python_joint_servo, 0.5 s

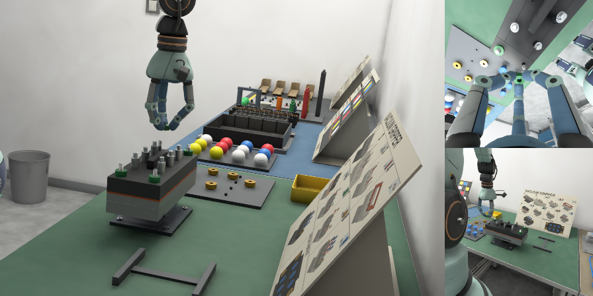R joints -12 13 119 -2 40 -161, 387 82 166, 0 0 -100, -99 11 0, 14, tips 0 -14 146, 13 7 146, -14 8 146. Torso joints 275. Base. Camera 529 -1017 401, -2 97 -24, 99 4 10
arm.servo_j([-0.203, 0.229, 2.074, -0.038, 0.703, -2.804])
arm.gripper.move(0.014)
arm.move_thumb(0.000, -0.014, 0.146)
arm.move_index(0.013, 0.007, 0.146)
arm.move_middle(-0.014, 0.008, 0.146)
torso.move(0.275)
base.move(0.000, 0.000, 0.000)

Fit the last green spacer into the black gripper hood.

arm.servo_j([-0.185, 0.247, 2.105, -0.045, 0.662, -2.799])
arm.gripper.move(0.000)
arm.move_thumb(0.000, -0.006, 0.143)
arm.move_index(0.005, 0.003, 0.141)
arm.move_middle(-0.003, 0.001, 0.141)
